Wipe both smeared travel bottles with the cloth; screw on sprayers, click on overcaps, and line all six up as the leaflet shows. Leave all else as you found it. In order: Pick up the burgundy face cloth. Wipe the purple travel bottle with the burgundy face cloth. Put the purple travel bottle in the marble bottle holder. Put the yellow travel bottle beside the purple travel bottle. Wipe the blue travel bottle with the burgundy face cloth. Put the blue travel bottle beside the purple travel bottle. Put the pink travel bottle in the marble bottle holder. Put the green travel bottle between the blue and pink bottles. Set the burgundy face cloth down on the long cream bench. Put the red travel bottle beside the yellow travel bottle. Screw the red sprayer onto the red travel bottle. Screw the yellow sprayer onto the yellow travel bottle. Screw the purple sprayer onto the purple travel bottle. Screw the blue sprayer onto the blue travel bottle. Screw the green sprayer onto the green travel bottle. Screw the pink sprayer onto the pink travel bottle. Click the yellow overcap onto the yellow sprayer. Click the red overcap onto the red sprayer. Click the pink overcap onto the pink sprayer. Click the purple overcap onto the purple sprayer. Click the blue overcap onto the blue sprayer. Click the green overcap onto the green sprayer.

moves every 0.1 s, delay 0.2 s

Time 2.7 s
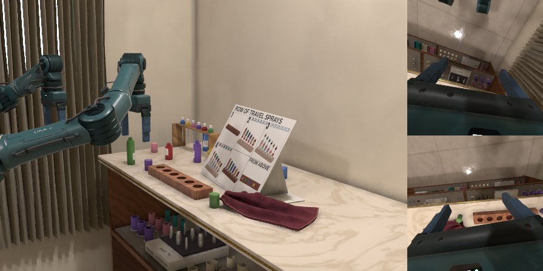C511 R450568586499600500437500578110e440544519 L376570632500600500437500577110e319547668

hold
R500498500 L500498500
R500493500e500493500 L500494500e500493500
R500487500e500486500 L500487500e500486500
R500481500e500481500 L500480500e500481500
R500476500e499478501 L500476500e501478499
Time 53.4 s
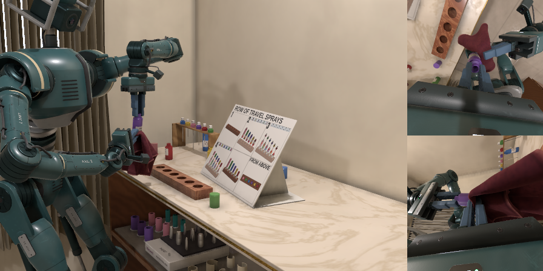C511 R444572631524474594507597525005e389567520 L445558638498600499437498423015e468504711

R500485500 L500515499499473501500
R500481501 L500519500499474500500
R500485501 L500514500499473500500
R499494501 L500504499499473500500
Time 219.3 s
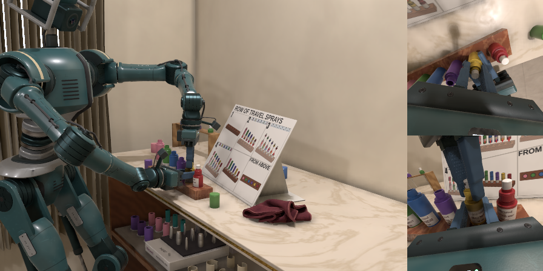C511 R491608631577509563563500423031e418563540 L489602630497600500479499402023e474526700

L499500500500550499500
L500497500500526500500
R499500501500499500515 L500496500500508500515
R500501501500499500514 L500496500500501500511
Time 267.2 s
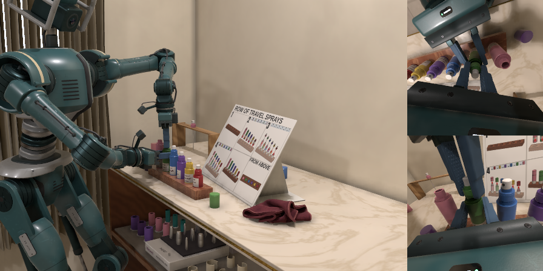C511 R469599667576509564564499423032e423571560 L467592665503600501505499600022e459515736

L501501501501558498500
L501501501501558498500
L501501502501557498500e498499502
L502501502501557498500
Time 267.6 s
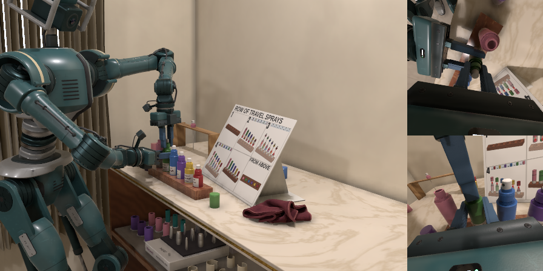C511 R469599667576509564564499423032e423571560 L467592665503600498577499564022e458515738

L502501501501557498500
L502501501501557498500e500499499
L502501501500558498500
L503501501500558498500
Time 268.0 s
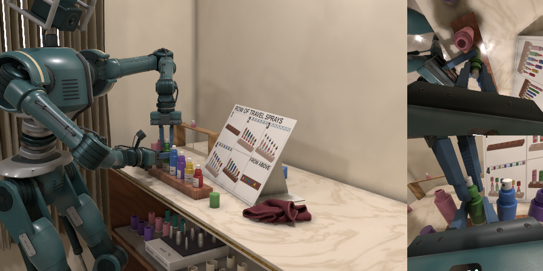C511 R469599667576509564564499423032e423571560 L466592665500600496599499487022e458515739

L503501500500558497500e501498498
L503501500500557497500
L503501499500557497500
L502501499499557498500e502499497
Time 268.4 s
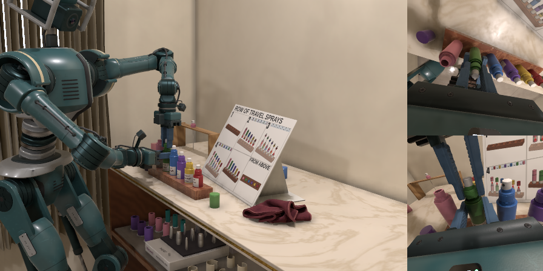C511 R469599667576509564564500423032e423571560 L466593665497600497556499417022e458515738

L502501499499558498500
L502501499499557498500
L502501499499557498500e502499496
L501501499499558498500
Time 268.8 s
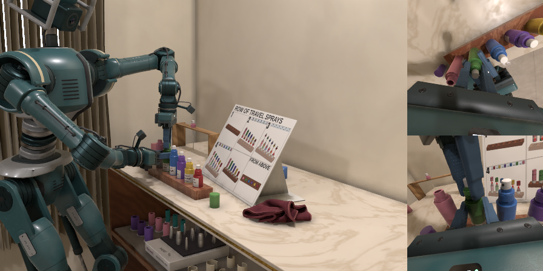C511 R469599667576509564564500423032e423571560 L467593665496600500477499403022e459514736

L501501499499554499500
L501501499499535499500
hold
hold
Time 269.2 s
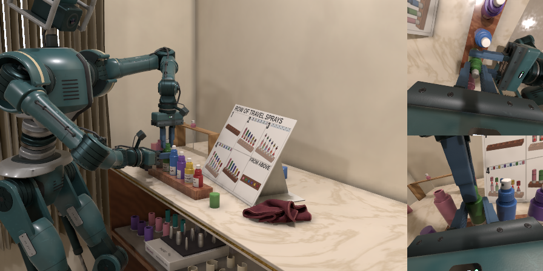C511 R469599667576509564564500423032e423571560 L467593665497600502415498447022e460514735

L501501499500500500500
hold
L501501499500500500514
L501501499499499500509
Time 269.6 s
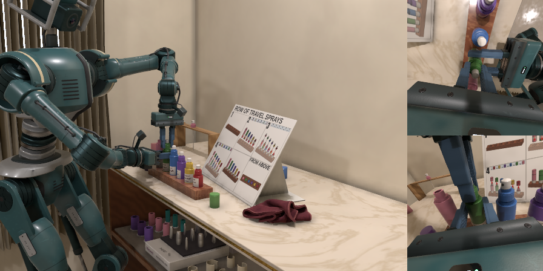C511 R469599667577509564564500423032e423571560 L467593665497600502412498452022e460514735

hold
hold
L500499499500496500500
L500499499500477500500e500498499
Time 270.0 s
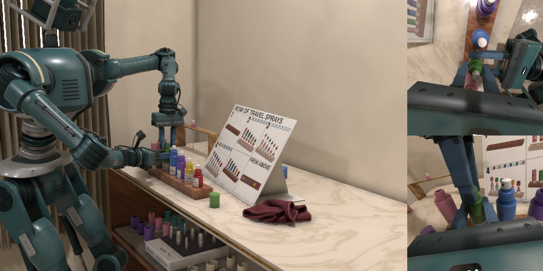C511 R469599667576509564564500423032e423571560 L467593665497600501413498451031e460514735

L501500500500455501500
L501500501500444501500e497498504
L500500501500442501500
L500500500500441501500
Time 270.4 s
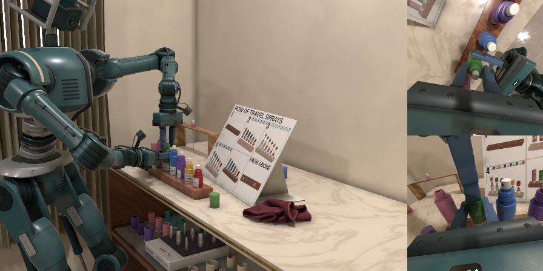C511 R469599667576509564564500423032e423571560 L467593665496600500441498420031e460514736

L500500500500442501500
L500500501500441501500e498500502
L501500501500441501500
L501500500499441501500
